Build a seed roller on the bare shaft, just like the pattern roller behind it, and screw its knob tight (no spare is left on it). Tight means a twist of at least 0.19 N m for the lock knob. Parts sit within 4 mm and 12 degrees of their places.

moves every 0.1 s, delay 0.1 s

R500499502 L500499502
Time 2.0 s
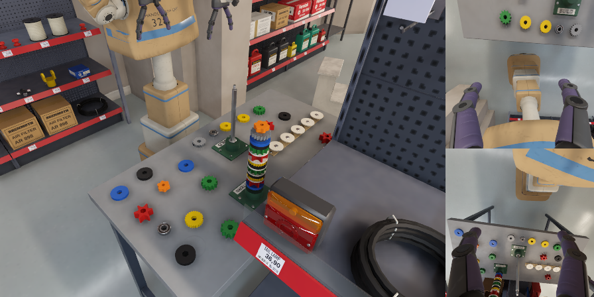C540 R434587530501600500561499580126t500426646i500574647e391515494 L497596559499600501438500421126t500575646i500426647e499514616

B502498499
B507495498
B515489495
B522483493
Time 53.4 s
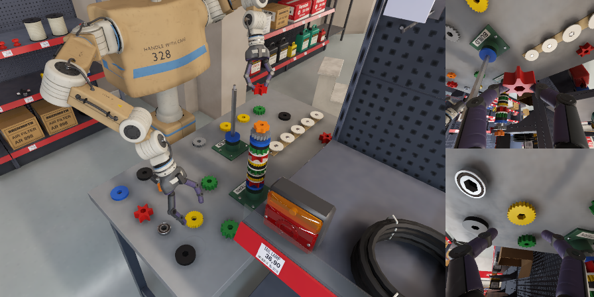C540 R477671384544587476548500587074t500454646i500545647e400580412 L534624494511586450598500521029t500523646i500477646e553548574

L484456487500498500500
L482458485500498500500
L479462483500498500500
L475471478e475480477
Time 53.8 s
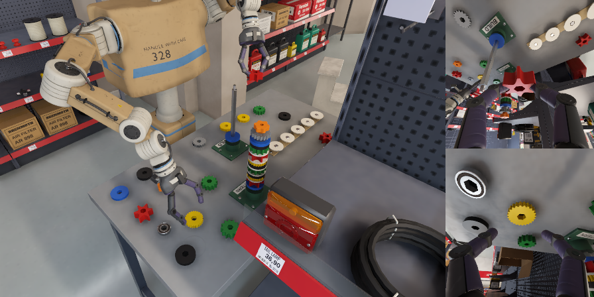C540 R477671384544587475548500587074t500454646i500545647e400580412 L527607488512586451597500524029t500523646i500477646e545537570

L472481476500499500500
L471490476
L472496477
L477502481
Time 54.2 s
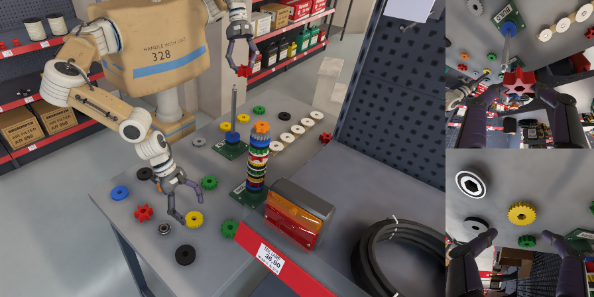C540 R477671384544587476548500587074t500454646i500545647e400580412 L516600478513586451597499525029t500523646i500477646e535530559

L482505486
L490508494
L496510500
hold
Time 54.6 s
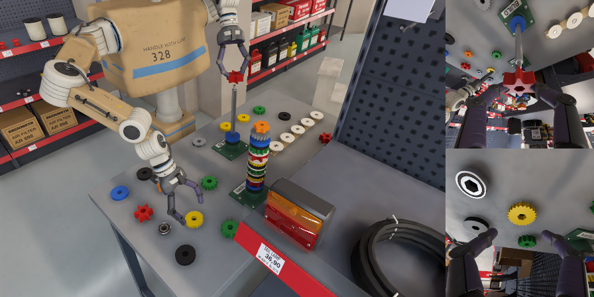C540 R477671384544587476548500587074t500454646i500545647e400580412 L510603472513586451597499525029t500523646i500477646e530530551

L500502502
hold
hold
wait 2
L501499503
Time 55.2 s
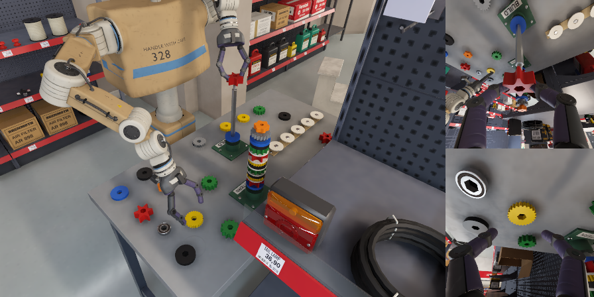C540 R477671384544587476548500587074t500454646i500545647e400580412 L510605472513586451597500525029t500523646i500477646e530531550

hold
L501499503
hold
hold
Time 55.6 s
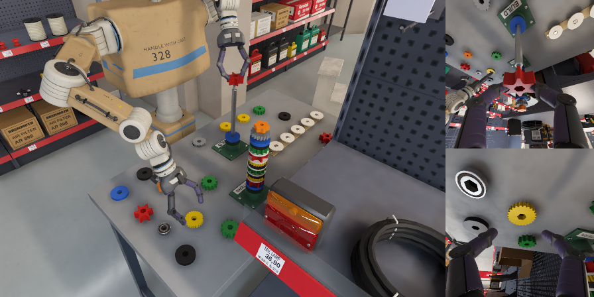C540 R477671384544587476548500587074t500454646i500545647e400580412 L510605473513586451597500525029t500523646i500477646e531531550

hold
L499500502500499501500
L499502503502499501500
L499503503
L499504503
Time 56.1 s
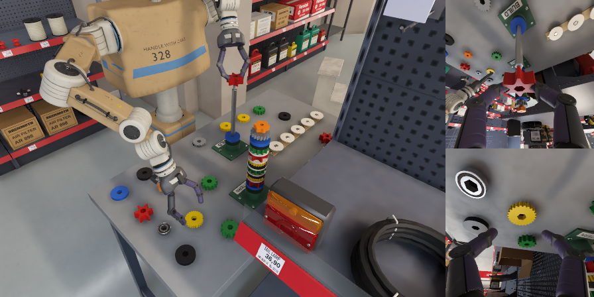C540 R477671384544587476548500587074t500454646i500545647e400580412 L510605473513586451597500526029t500523646i500477646e531532550

L499504503
L500504502
L500504502
L499504502
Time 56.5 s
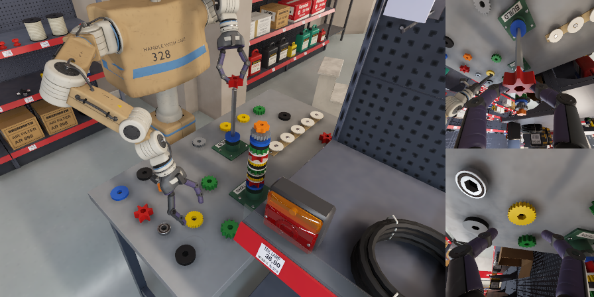C540 R477671384544587476548500587074t500454646i500545647e400580412 L510607473513587453597500526029t500523646i500477646e531533549

L499504502
L500504502e500501498
L500504502500500501500
L500504502
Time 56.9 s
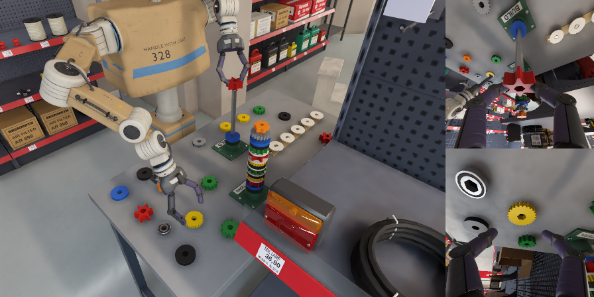C540 R477671384544587476548500587074t500454646i500545647e400580412 L510610473513587453597500526029t500523646i500477646e531533548

L500504502
L500504502
L500504502
L500504502
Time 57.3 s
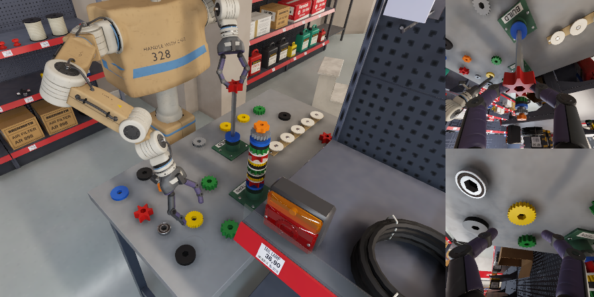C540 R477671384544587476548500587074t500454646i500545647e400580412 L510612473512587453597501526029t500523646i500477646e532534548

L500504501
L500504501
L500503502
hold
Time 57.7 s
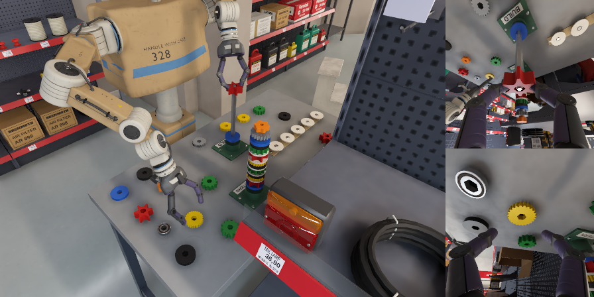C540 R477671384544587476548500587074t500454646i500545647e400580412 L510614473512587453597501526029t500523646i500477646e532535547

hold
hold
L500504502
L499511502
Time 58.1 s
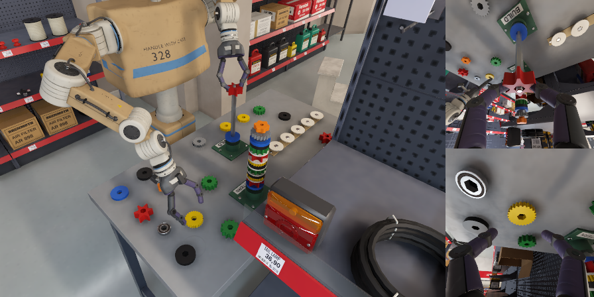C540 R477671384544587476548500587074t500454646i500545647e400580412 L510615473512587453597501526029t500523646i500477646e532536547

L499518502
L500522502
L500525502
L499526503
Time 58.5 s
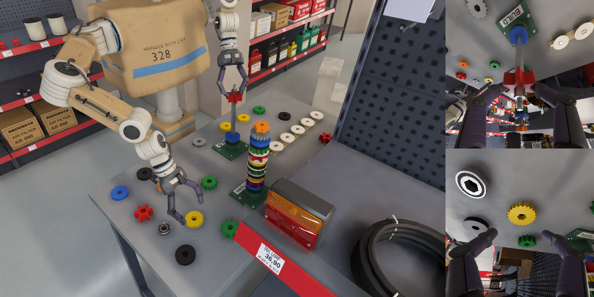C540 R477671384544587476548500587074t500454646i500545647e400580412 L510622473512587453597501526029t500523646i500477646e534540544

L499527503e502515489
L500526502
L500526502
L500527502
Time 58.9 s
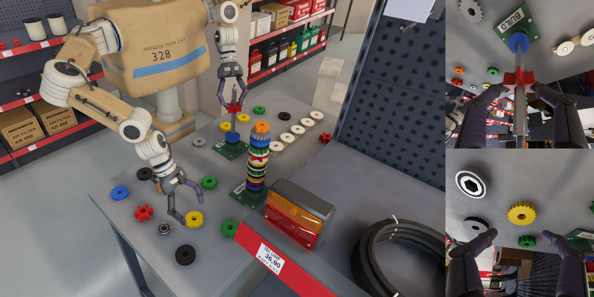C540 R477671384544587476548500587074t500454646i500545647e400580412 L510635473512587453597501526029t500523646i500477646e535545540

L500527502
L500527502
L500527502
L499527502
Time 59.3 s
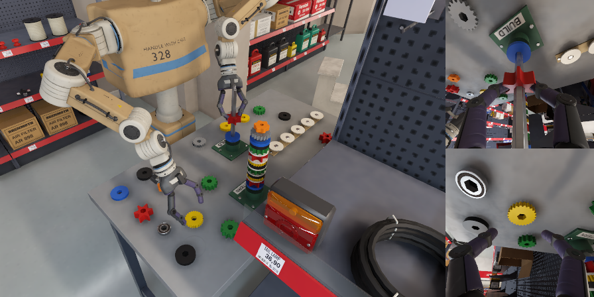C540 R477671384544587476548500587074t500454646i500545647e400580412 L510647473512587453597501526029t500523646i500477646e536554536

L499525502e499518491
L500524502
L500519502
L500516502
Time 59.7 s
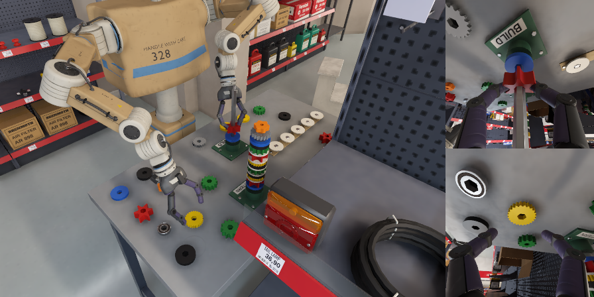C540 R477671384544586476548500587074t500454646i500545647e400580412 L510658473512588453597501526029t500523646i500477646e536561532

L500511502
L500508502
hold
L499500501
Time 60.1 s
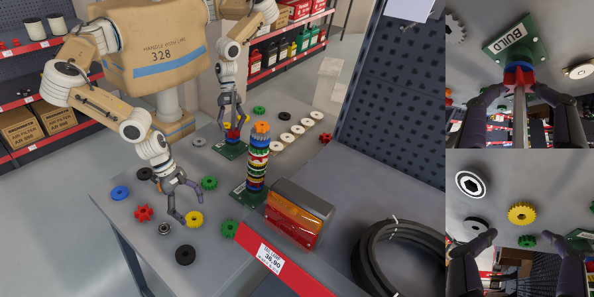C540 R477671384544587476548500587074t500454646i500545647e400580412 L510662473512587453597501526029t500523646i500477646e537566531

hold
hold
L500498502t500490497i500514496
Lt500497499i500505499
Lt500501500i500499500
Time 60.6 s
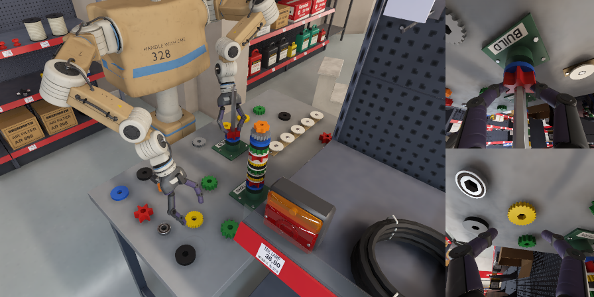C540 R477671384544587476548500587074t500454646i500545647e400580412 L510663473512587453597501526029t500523646i500477646e537567531

Lt500503500i500497500
Lt500505500i500495500
Lt500518500i500483500
Lt500520500i500481500
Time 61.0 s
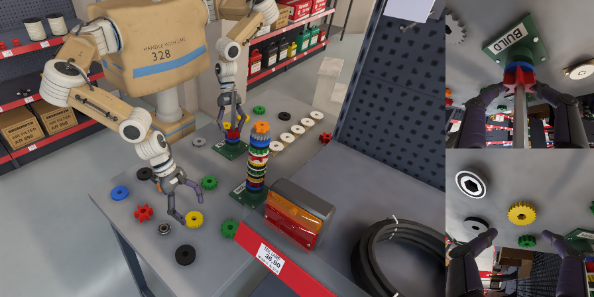C540 R477671384544587476548500587074t500454646i500545647e400580412 L510662473512587453597501526034t500525646i500474647e537567531

hold
hold
hold
hold
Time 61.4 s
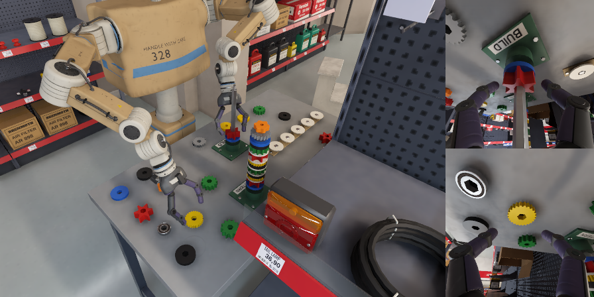C540 R477671384544587476548500587074t500454646i500545647e400580412 L510662473512587453597501526074t500546646i500455647e537567531

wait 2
L499496506
L498494510
L496490516
L494488520
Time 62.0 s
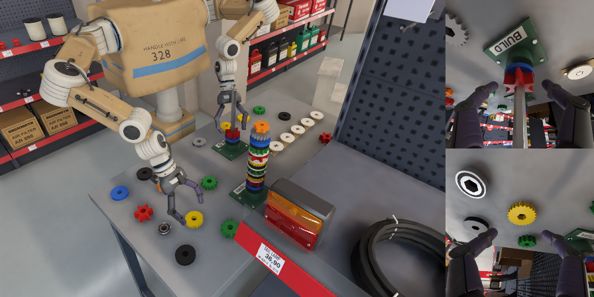C540 R477671384544587476548500587074t500454646i500545647e400580412 L509661476512587453597501526074t500546646i500455647e537566532

L494486522
L494486523
L494487522
L494488520
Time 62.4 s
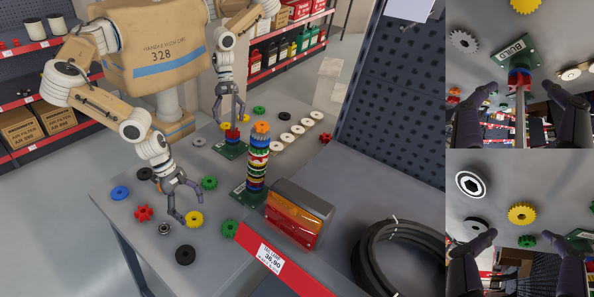C540 R477671384544587476548500587074t500454646i500545647e400580412 L507656483512587452597501526074t500546646i500455647e538561534

L496492513
hold
L500499502
hold
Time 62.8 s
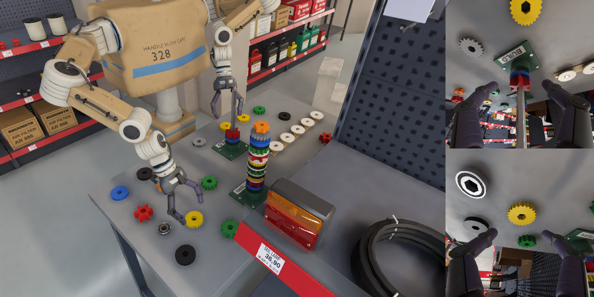C540 R477671384544587476548500587074t500454646i500545647e400580412 L506654488512587453597501526074t500546646i500455647e537558535

L501499501
L508501499
L518503496
L530506492500501500500
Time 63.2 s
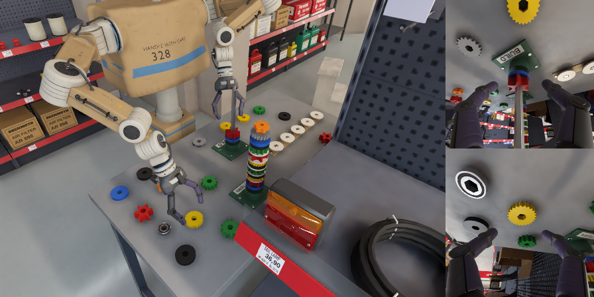C540 R477671384544587476548500587074t500454646i500545647e400580412 L508654487512587453597501526074t500546646i500455647e538558535

L538508490500503500500
L542508488499504500500
L544507488498504499500
L544508487498505499500
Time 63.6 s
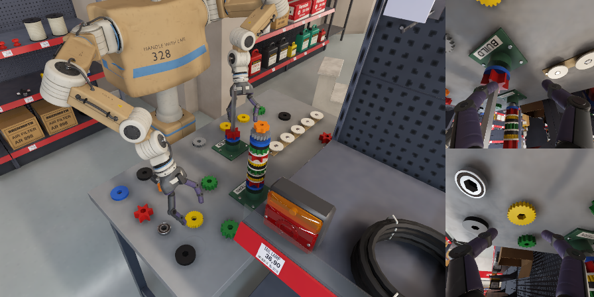C540 R477671384544587476548500587074t500454646i500545647e400580412 L523658482510587452597501522074t500546646i500455647e548564545

L544508487499505500500
L544508487499505500500e508511514
L544508488498505499500
L540510489498504499500
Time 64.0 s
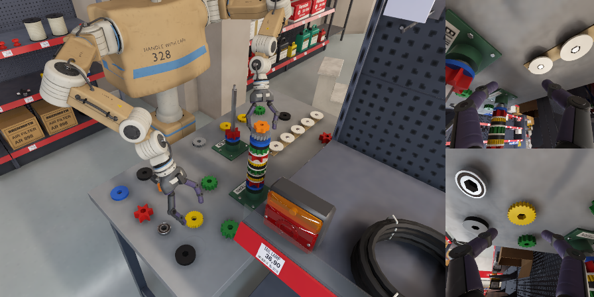C540 R477672384544587475548500587074t500454646i500545647e400580412 L542662476507587451599500515074t500546646i500455647e554569553

L536512489499503500500
L523516493
L510515498e501520498
L502510501
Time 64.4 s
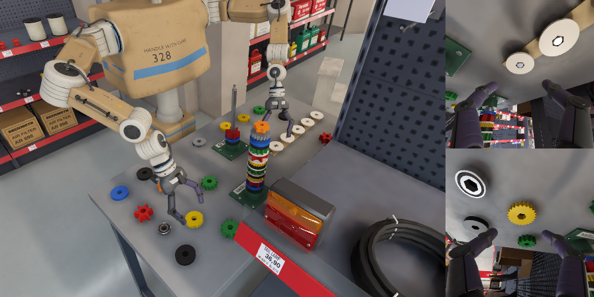C540 R478671384544587475548500587074t500454646i500545647e400580412 L554668472505587450599501511074t500546646i500455647e555575554

hold
hold
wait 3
L498498501
hold
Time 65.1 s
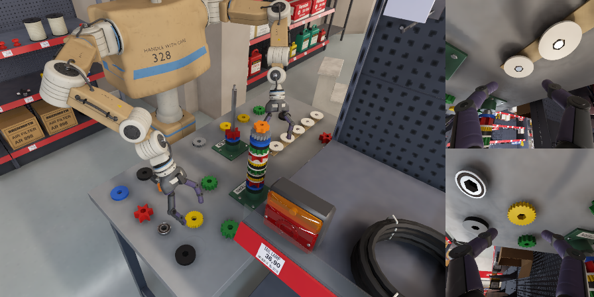C540 R477671384544587476548500587074t500454646i500545647e400580412 L554670472506586450599500512074t500546646i500455647e555579555

hold
hold
L500505500
L499512500
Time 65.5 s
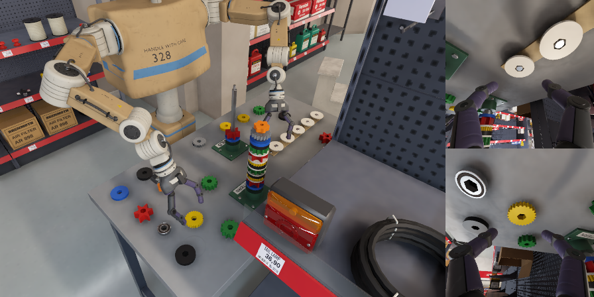C540 R477671384544587476548500587074t500454646i500545647e400580412 L554669472506586450599500512074t500546646i500455647e555578554

L499518501
L500518501
L500516501
L499514502
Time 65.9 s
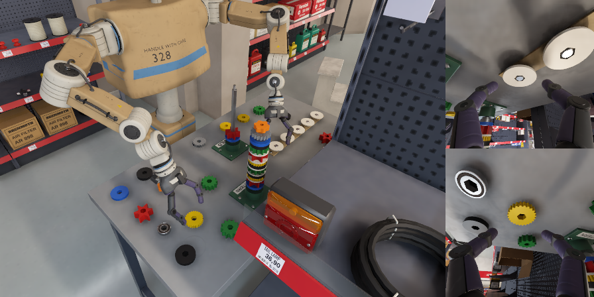C540 R477671384544587476548500587074t500454646i500545647e400580412 L554677471506586450599500512074t500546646i500455647e554583553

hold
L499502502
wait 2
L500498502
hold
L500498502
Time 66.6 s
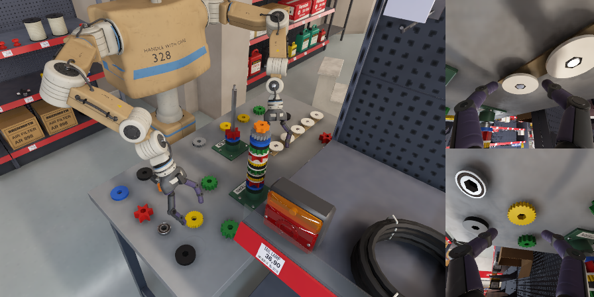C540 R477671384544587476548500587074t500454646i500545647e400580412 L554680472506586450599500512074t500546646i500455647e554586552

L500498502
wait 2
Lt500494500i500506500
Lt500488500i500512500
Lt500488500i500512500
Lt500489500i500511500
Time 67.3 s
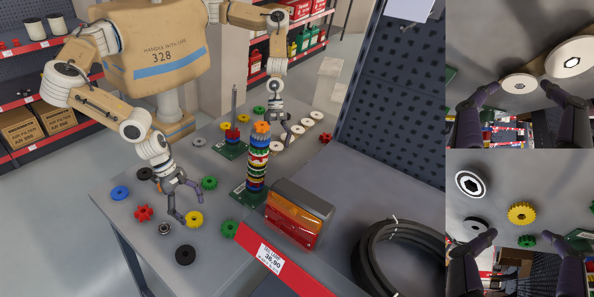C540 R477671384544587476548500587074t500454646i500545647e400580412 L554680472506586450599500512069t500543646i500458647e554586553

Lt500498499i500504499
Lt500496499i500510498
Lt500493498i500514497
hold
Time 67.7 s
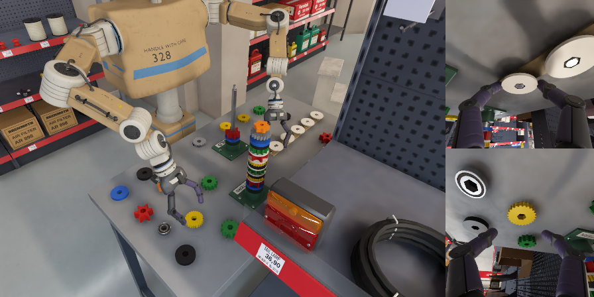C540 R477671384544587476548500587074t500454646i500545647e400580412 L554680472506586450599500512056t500537646i500464647e554586553

Lt500489498i500514498
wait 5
L500497501
L500495501
L499494501
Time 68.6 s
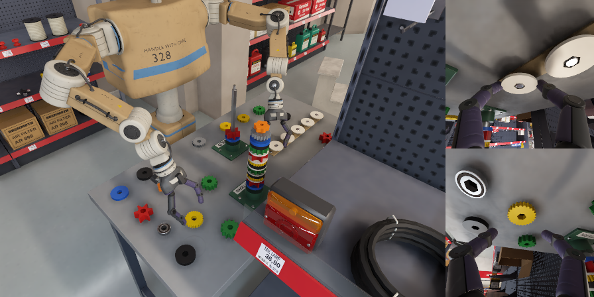C540 R477671384544587476548500587074t500454646i500545647e400580412 L554679472506586450599500512055t500536646i500464647e554586553

L499493501
L500488501
L500483502
L498477502
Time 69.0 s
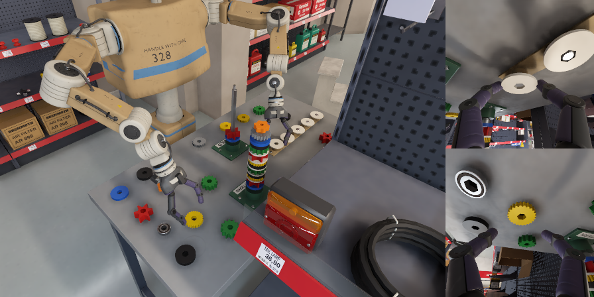C540 R477671384544587476548500587074t500454646i500545647e400580412 L554676472506586450599500512055t500536646i500464647e555584553

L496473501
L493468501e499479500
L490464501500499500500
L487460501500498500500
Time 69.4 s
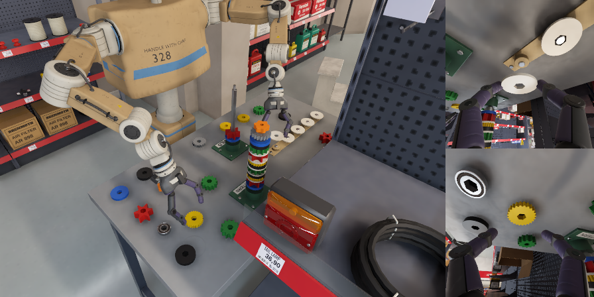C540 R477671384544587476548500587074t500454646i500545647e400581412 L552665472506586450599500512055t500536646i500464647e555577555

L485457502500497500500
L485456502500497500500
L485456502500497500500e492470498
L484455501501497500500
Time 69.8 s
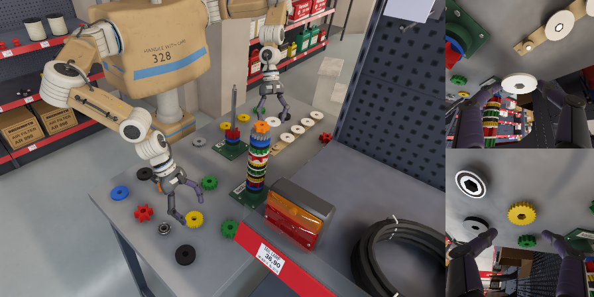C540 R477671384544587476548500587074t500454646i500545647e400581412 L547648472508586449599500516055t500536646i500464647e554567556

L483455500501497500500
R499499501 L484455500500497500500
L485456501500497500500
L485455501500497501500
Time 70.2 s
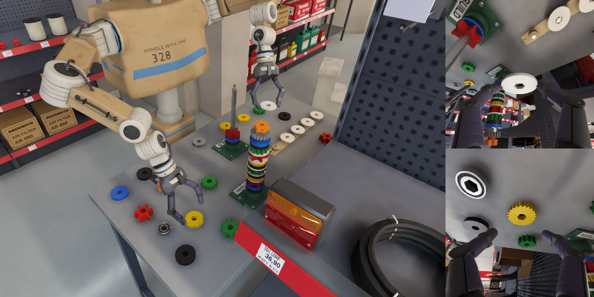C540 R477672384544587476548500587074t500454646i500545647e400581412 L540630472511586450598500521055t500536646i500464647e550554556

L484456501501497501500
L482457501501497500500e481473497
L477460501500497500500
L469468502500497500500
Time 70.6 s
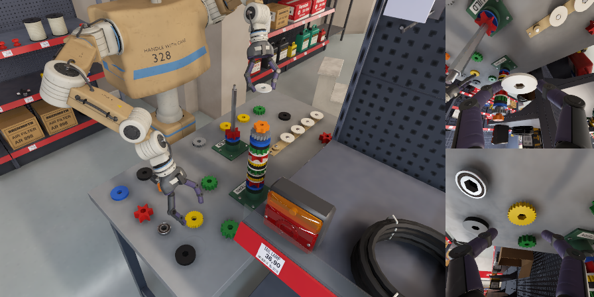C540 R477672384544587476548500587074t500454646i500545647e400581412 L534613472513586451597500525055t500536646i500464647e544544556

L463477502
L460488501500499500500
L463497501
L468502501
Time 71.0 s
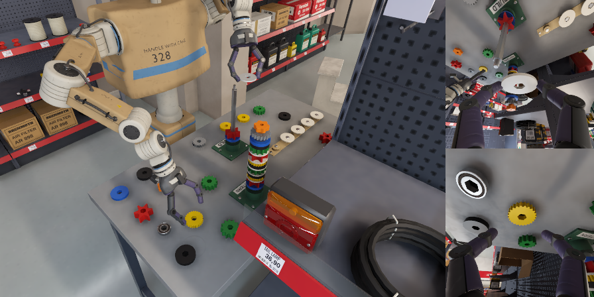C540 R477671384544587476548500587074t500454646i500545647e400581412 L521605472514586451596500527055t500536646i500464647e536536553

L476505502
L486508502
L494509502
L498506502
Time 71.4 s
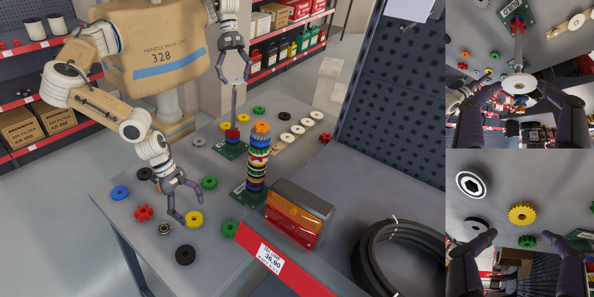C540 R477672384544587476548500587074t500454646i500545647e400581412 L510608472514586451596500528055t500536646i500464647e532535548

hold
hold
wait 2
L501499502
hold
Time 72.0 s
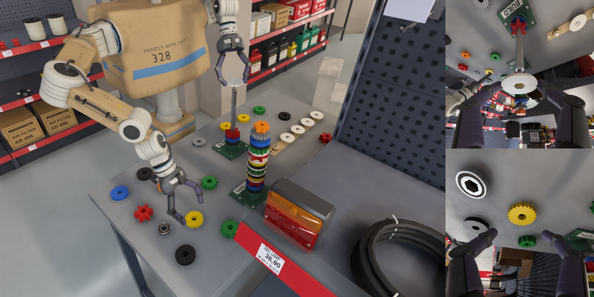C540 R477671384544587476548500587074t500454646i500545647e400581412 L510609472514586451596500527055t500536646i500464647e532536548

L501499503
hold
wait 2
L499500502
L499501504
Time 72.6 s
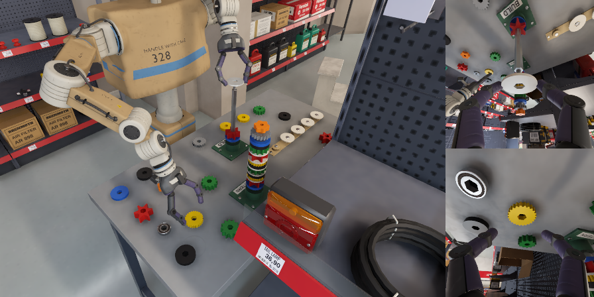C540 R477671384544587476548500587074t500454646i500545647e400581412 L510609472514586451596500527055t500536646i500464647e532536548

L499503504500499500500
L499504504
L499504503
L500504502
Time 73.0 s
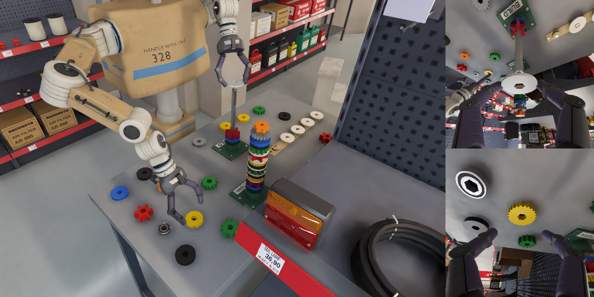C540 R477671384544587476548500587074t500454646i500545647e400581412 L510610473514586451596500528055t500536646i500464647e532536547

L500504502
L500504502
L500503502
L500503502e499501498
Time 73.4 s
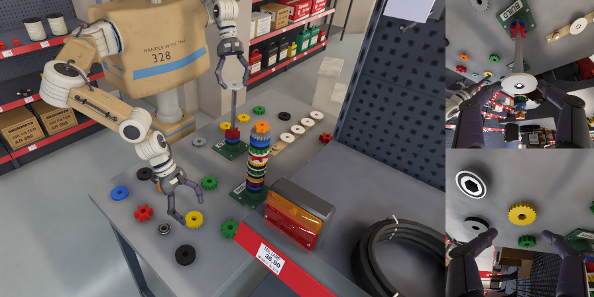C540 R477672384544587476548500587074t500454646i500545647e400581412 L510613473514586451596500528055t500536646i500464647e533538547

L499504502
L499504502
L500504502
L501504502
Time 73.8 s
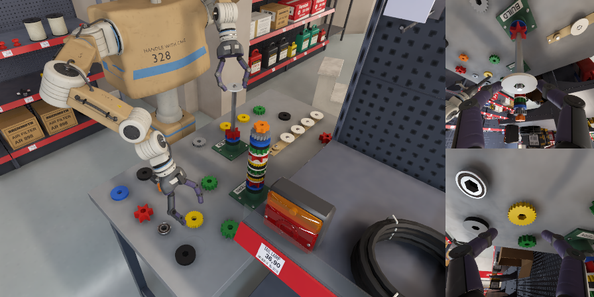C540 R477671384544587476548500587074t500454646i500545647e400581412 L510615473514586451596500528055t500536646i500464647e533538546

L500504502
L500504502
L500503501
hold
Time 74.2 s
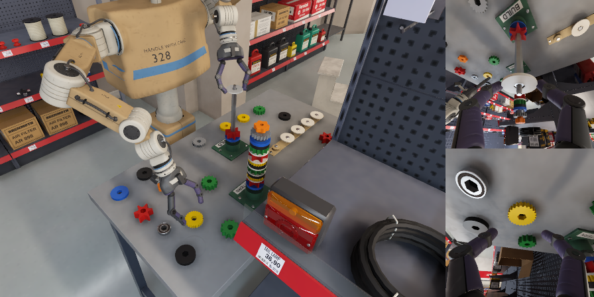C540 R477672384544587476548500587074t500454646i500545647e400581412 L510617473514586451596500528055t500535646i500464647e533539546

hold
hold
L500505502
L500512502
L500520502
